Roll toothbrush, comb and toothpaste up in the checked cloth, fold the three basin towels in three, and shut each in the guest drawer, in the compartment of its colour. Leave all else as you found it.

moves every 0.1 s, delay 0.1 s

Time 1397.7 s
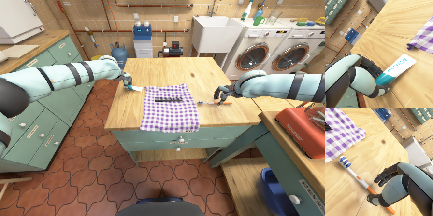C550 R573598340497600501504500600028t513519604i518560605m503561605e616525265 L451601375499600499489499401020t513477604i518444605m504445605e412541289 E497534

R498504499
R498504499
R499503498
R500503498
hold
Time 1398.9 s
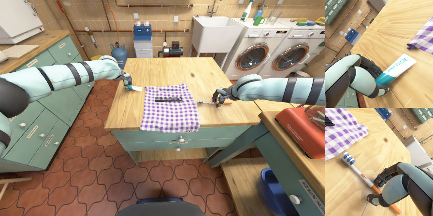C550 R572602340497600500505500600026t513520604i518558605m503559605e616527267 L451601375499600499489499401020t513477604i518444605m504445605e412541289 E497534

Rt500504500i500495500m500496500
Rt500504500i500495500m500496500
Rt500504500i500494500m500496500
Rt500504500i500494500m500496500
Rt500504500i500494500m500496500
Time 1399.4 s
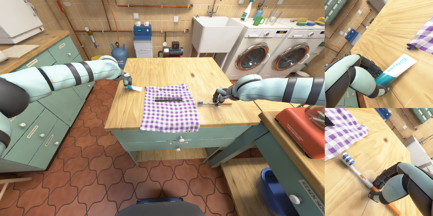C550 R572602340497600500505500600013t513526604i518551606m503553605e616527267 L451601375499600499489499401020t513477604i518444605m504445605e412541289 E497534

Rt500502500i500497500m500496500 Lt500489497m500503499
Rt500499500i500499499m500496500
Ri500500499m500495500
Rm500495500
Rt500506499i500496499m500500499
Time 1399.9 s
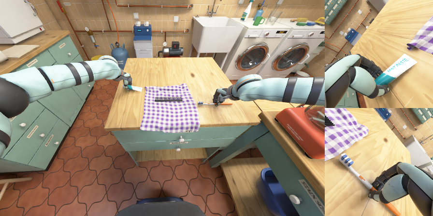C550 R572602340497600500505500600009t513526605i518548606m503548605e616527267 L451601375499600499489499401020t512477604i518444605m504445605e412541289 E497534

Rt501513497i499492498m500500499
Rt501518495i499490497m500499498
Rt501515495m500497498
Ri499489496m500495498
R500496499
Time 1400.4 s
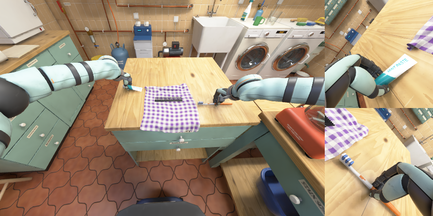C550 R572602340497600500505500600006t513529605i518547606m503548605e616527267 L451601375499600499489499401020t512477604i518444605m504445605e412541289 E497534

R500492499
R500490499
R499490499
R494490500
R489490500
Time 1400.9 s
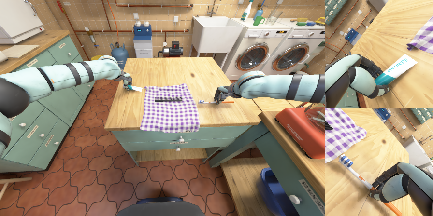C550 R572598340497600501505500600006t512528605i517547606m503547605e616525266 L451601375499600499489499401020t512477604i518444605m504445605e412541289 E497534

R487490500e491493508
R487490500e491495509
R486489500e492497508
R485490501e490496510
R477495502
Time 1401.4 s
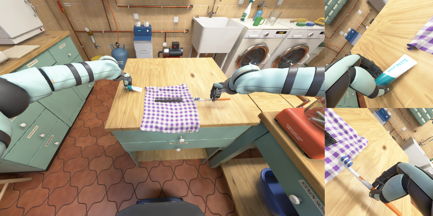C550 R565593341497600500505500600006t512528605i517547606m503547605e613522269 L451602375499600499489499401020t512477604i518444605m504445605e412541289 E497534

R468498502
R464500501 Lt502490498m500504499
R463497502
R465496503501499500500
R466495502
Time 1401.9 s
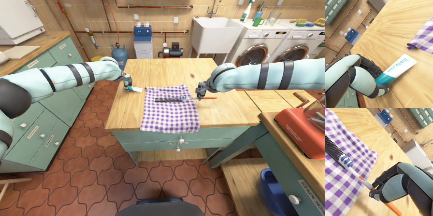C550 R547594343497600500504500600006t512528605i517547606m503547605e604522278 L451602376499600499489499401020t512478604i518444605m503445605e412542289 E497534

R466497502e472498518
R465498502
R465498501
R465497500500499500500
R466498500
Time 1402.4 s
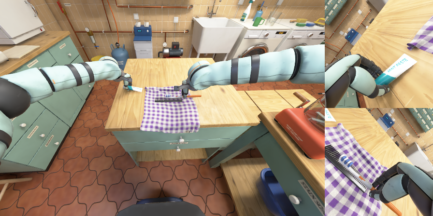C550 R528593345497600501504499600006t512528605i517547606m503547605e590521287 L451602376499600499489499401020t512478604i518444605m503446605e412542289 E497534

R468499500
R476503499
R485507498
R489508499
R490507499
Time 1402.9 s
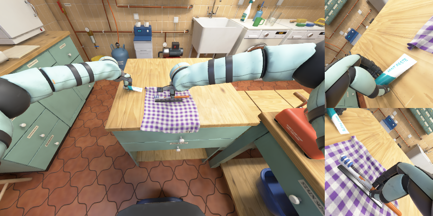C550 R514595346497600500503500600006t512528605i517547606m503547605e577523293 L451602376499600499489499401020t512478604i518444605m503446605e412542289 E497534

R494503499
hold
hold
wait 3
R501499499
hold
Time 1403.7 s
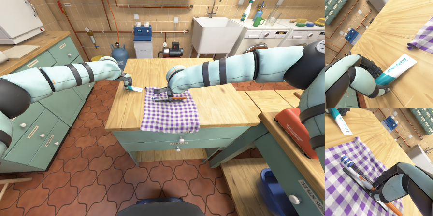C550 R512597346497600501503499600006t512528605i517547606m503547605e575524294 L451602376499600499489499401020t512478604i518444605m503446605e412542289 E497534

hold
R501500499i500488495m501497498
R502503500500501500500
R502504500
R501504500500501500500e496503502
R500503499e495502502
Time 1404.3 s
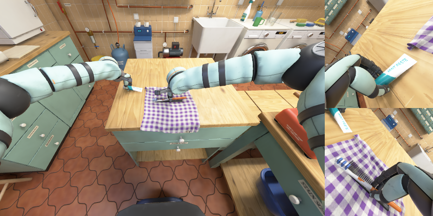C550 R513599346497600501504500600006t512528605i519546605m504548605e575525294 L451602376499600499489499401020t512478604i518444605m503446605e412541289 E497534

R500502498
hold
R501499499
R501499499
hold
Rt502511497i498492497m500497499
Rt501504499i499497499m500499500
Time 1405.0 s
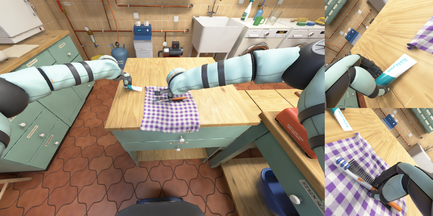C550 R513600346497600501504500600006t512528605i519546605m504548605e574525294 L451601375499600499489499401020t512478604i518444605m503446605e412541289 E497534

Rt500499500i500501500m500501500
Rt500499500i501501500m500501500
Rt500498500i501502500m500502500
Rt500498500i500502500m500503500
Rt500497500i500503500m500504500
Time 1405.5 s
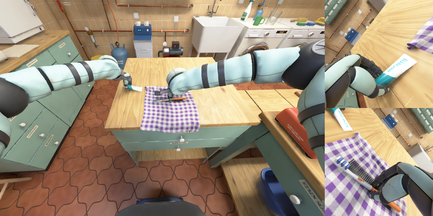C550 R513600346497600501504500600010t512526605i519548606m504550605e574525294 L451601375499600499489499401020t512478604i518444605m503446605e412541289 E497534

Ri500504500m500502500
Rt501500500i499505500m500501500
hold
Rt501500500i499503500m500502500
Rt501497500i499505500m500505500
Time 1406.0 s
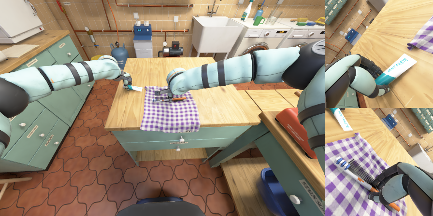C550 R513600346497600501504500600016t512524605i519553606m504553605e574525294 L451601375499600499489499401020t512478604i518444605m503446605e412541289 E497534

hold
hold
Ri500501500
hold
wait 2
R500494498t500499500 L500496499
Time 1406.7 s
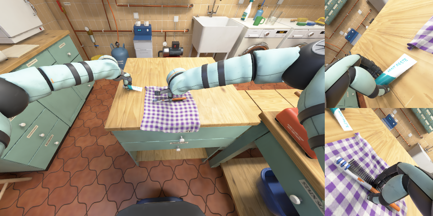C550 R513600346497600501504500600024t513521605i518558606m504558605e574525294 L451601375499600499489499401020t512478604i518444605m503446605e412541289 E497534

R500489498t500498500i500501500m500501500 L500494499
R501487499 L500492498
R501487499i500502500m500502500 L500492498
R500488498 L500492498
R501489499t500498500i500502500m500502500 L501493498
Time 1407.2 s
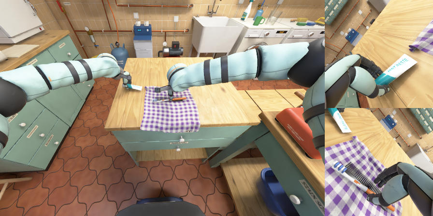C550 R513595346497600501504499600026t513520605i518559606m504559605e575522293 L451599375499600499489499401020t512478604i518444605m503446605e412540289 E497534

R511490506m500502500 L504493497t500489497m500503499
R522492512501500500500 L506492495
R527493514501499501500t500497500i500502500m500502500 L507492495
R527493514t500498500 L507492495
R526493513501499500500t500496500i500503500m500503500 L508493495
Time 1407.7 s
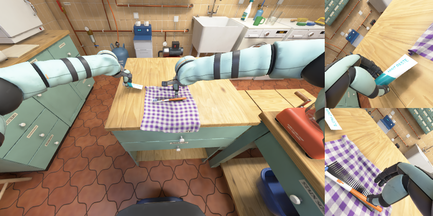C550 R521591350497600501504499600031t513518605i518561606m504562605e581522291 L453596374499600499489499401020t512478604i518444605m503445605e412538288 E497534

R525493513t500498500i500502500m500501500 L507493495499500500500
R525493514501499500500t500496500i500504500m500503500e510501496 L507492495
R526492515t500499500i500501500m500501500 L507491496
R526493514501499500500t500496500i500504500m500504500 L508491496
R525495513 L509493495
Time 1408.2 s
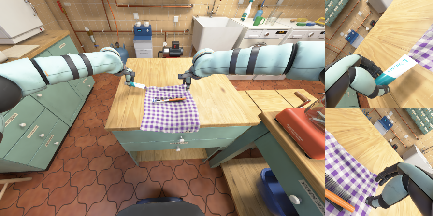C550 R535588359496600502502498600038t512514605i518565606m504565605e589523288 L456593372499600499489498401020t512478604i518444605m503445605e413536289 E497534

R520496511501500500500 L516495493500499500500
R513498507 L524497490500498500500e515494505
R509499505 L529497489500497500500
R509498504 L530497489500497500500
R509498504 L530498488500497500500
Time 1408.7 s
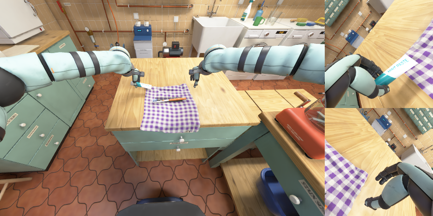C550 R545587365496600503501497600044t512511605i518568606m504568605e592525287 L467591369499600498492498400020t511478604i518444605m503445605e418532290 E497534

R508498505 L529497488500497500500t502489497
R508498506 L529498488500497500500
R508498507 L529498488500497500500
R508498507 L529498488500497500500
R508498506 L529498488500497500500
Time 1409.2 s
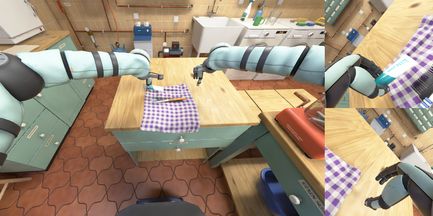C550 R550587368496600503501497600044t512511605i518568606m504568605e593526287 L484590362499600498498498400020t512478604i518444605m503445605e428530292 E497534

R509498505 L529497488501497500500
R509498504 L527497488
R505498502 L519500490500499500500
L511502494
L507504495
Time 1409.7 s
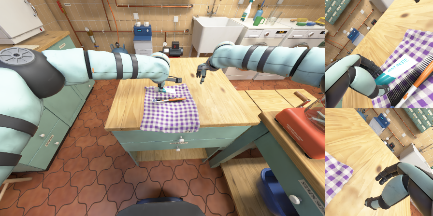C550 R555587372496600503501497600044t512511605i518568606m504568605e593528287 L498591356498600499502499400020t512478604i518444605m503445605e439529293 E497534

L507504494e509502501
L507504495
L507504496
hold
L500499498
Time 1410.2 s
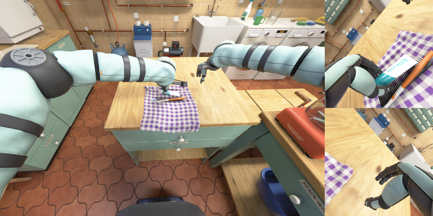C550 R555587371496600503501497600044t512511605i518568606m504568605e593528287 L503593354498600499502499400020t512478604i518444605m503445605e443530293 E497534

hold
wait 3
L499499499
R498498498 L498499499
hold
hold
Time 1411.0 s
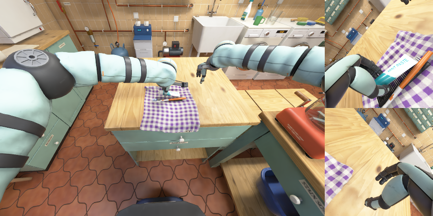C550 R554587371496600503501497600044t512511605i518568606m504568605e593528287 L503594354498600499502499400020t512478604i518444605m503445605e443530293 E497534

hold
L499501499500495500500
L499504499500490500500
L499505499500489500500
L499505499500490500500
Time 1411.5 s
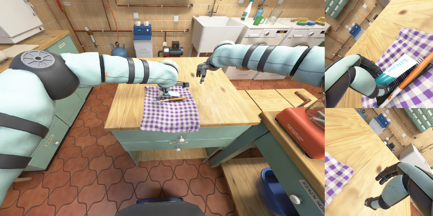C550 R554587371496600503501497600044t512511605i518568606m504568605e593528287 L503595354498600498512498401020t512478604i518444605m503445605e445530293 E497534

L499504499501493500500
L499503498
L499502499
L499502499
L499502499
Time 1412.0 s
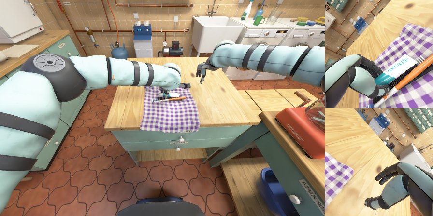C550 R554587371496600503501497600044t512511605i518568606m504568605e593528287 L503598354499600499520499402020t512477604i518444605m503445605e449532293 E497534

hold
hold
hold
hold
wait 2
Lt501493499i500506498m500503499
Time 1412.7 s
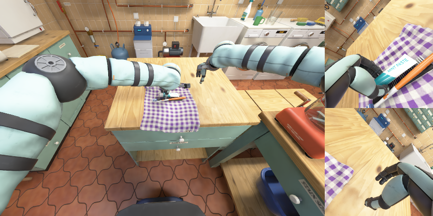C550 R554587371496600503501497600044t512511605i518568606m504568605e593528287 L503598354499600499520499402020t512477604i518444605m503445605e449532294 E497534

Lt500498500i500502500m500501500
L499501499t500501500i500499500m500499500
R499498499 Lt500501500i500499500
L500501500t500502500i500498500m500498500
Lt500503500i500498500m500498500
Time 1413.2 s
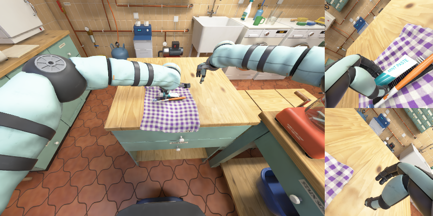C550 R554587371496600503501497600044t512511605i518568606m504568605e593528287 L503598354499600499520499402023t512478604i518442606m503444606e449532293 E497534

Lt500505500i500496500m500494500
L499501498t501507501
Lt501507501
Lt501508501
Lt501508501
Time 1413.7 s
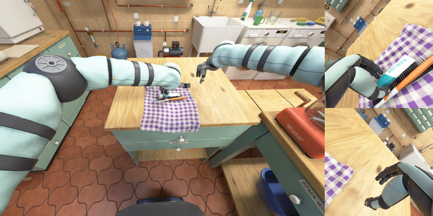C550 R554587371496600503501497600044t512511605i518568606m504568605e593528287 L503598354499600499520499402030t512481604i518438606m503438606e449532293 E497534

Lt501508501
Lt502506501
Lt500499500
Lt500496500
Lt500495500
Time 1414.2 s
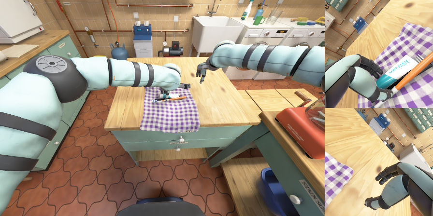C550 R554587371496600503501497600044t512511605i518568606m504568605e593528287 L503599354499600499520499402038t513488605i518438606m503438606e449532293 E497534

Lt500496500
Lt500497500
hold
Lt499498500
hold
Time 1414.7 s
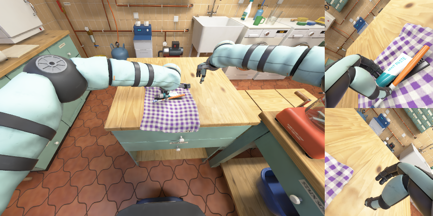C550 R554587371496600503501497600044t512511605i518568606m504568605e593528287 L503598354499600499520499402033t513483605i518438606m503438606e449532293 E497534

hold
hold
hold
L499495499t500501500
L499490499t500502500i500499500m500499500
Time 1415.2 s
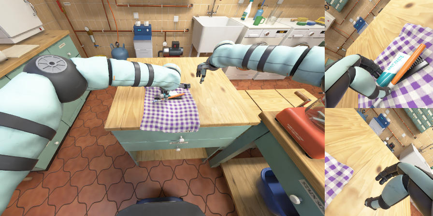C550 R554587371496600503501497600044t512511605i518568606m504568605e593528287 L503598354499600499520499402032t512482605i518438606m503438606e449532293 E497534

L499487499
L499487499t500502500
L499487498
R498498498 L497488499t500502500i500498500m500498500
R492499498 L486491505500502500500
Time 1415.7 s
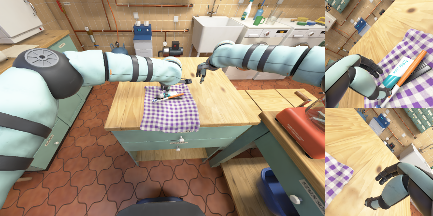C550 R554587371496600503501497600044t512511605i518568606m504568605e593528287 L503592354499600499520499402035t512484605i518437606m503437606e448529293 E497534

R484500497 L474494511500505500500
R480499497 L469494514501505499500t500502500i500498500m500498500
R480499497m500501500e486499506 L470493514501505500500
R481499497e485499506 L472494513501505500500t501503500i500498500m500498500
R481499497t500499500i500501500 L474494513501505500500
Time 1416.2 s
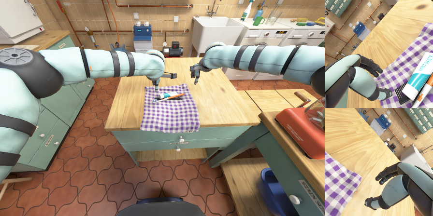C550 R546588371497600503501497600044t512511605i518568606m504568605e590528289 L489590362499600500511500401040t512487605i518434606m503434606e438530293 E497534

R482500497 L473495514501505500500t500503500i500498500m500498500
R484499497 L474495514502504500500t500502500i500498500
R490499498 L483497507501503500500
hold
R500498498
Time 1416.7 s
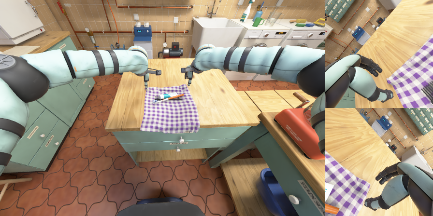C550 R538589371497600503501497600045t512510605i518568606m504568605e585528291 L478589369499600501504501400045t513490605i518432606m503432606e429532292 E497534

hold
L500498499
hold
R493499495498500499500t500497500i500502500m500503500
R483501488494500499500
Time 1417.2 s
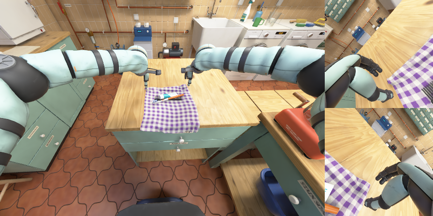C550 R538589371497600503501497600046t512510605i518569606m504569605e584528292 L478589369499600501504502400045t513490605i518432606m503432606e428532293 E497534

R476502484491500500500t500495500i500504500m500504500
R473502482490500500500m500503500
R473502481489500499500t501495500i500505500m500504500
R473502481489500499500
R479501485492500500500
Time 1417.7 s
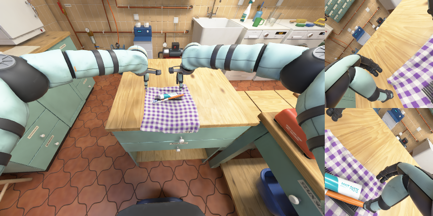C550 R524590362498599485501515599056t512505605i518574606m503574605e576527294 L478589369499600502504502400045t513490605i518432606m503432606e428532293 E497534

R490499492
Rm500501500
hold
hold
hold
hold
